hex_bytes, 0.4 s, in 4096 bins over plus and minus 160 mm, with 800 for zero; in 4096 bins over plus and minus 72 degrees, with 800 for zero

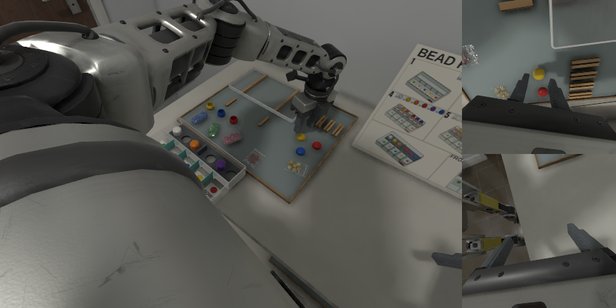R 309 398 40, -35 86 36, 71 0 70, 110. L 222 483 473, 0 100 0, 88 0 47, 39. Base. Head 50 53. Camera 1341, 0 80 61, 100 0 0

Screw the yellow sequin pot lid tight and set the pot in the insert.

8008008008008008000007F680B8B6800800800A42800800800800800
